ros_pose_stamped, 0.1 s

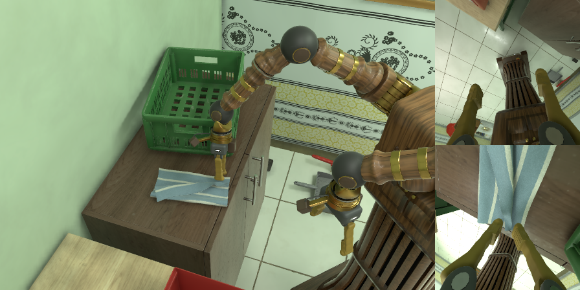R 502 -387 51, 16 27 -95, -59 -75 -31, 20. L 414 13 232, 0 0 -100, 0 -100 0, 100. Camera 860 368 1048, -29 -63 -72, -90 43 -1
right_pose: {position: {x: 0.5021, y: -0.3872, z: 0.0512}, orientation: {x: -0.934, y: 0.321, z: -0.030, w: 0.157}}
right_gripper: {position: 0.0200}
left_pose: {position: {x: 0.4138, y: 0.0133, z: 0.2319}, orientation: {x: -1.000, y: 0.000, z: 0.001, w: 0.002}}
left_gripper: {position: 0.1000}

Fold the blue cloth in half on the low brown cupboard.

right_pose: {position: {x: 0.5014, y: -0.3987, z: 0.0714}, orientation: {x: -0.943, y: 0.314, z: 0.036, w: 0.108}}
left_pose: {position: {x: 0.4140, y: 0.0136, z: 0.2318}, orientation: {x: -1.000, y: 0.000, z: 0.000, w: 0.002}}
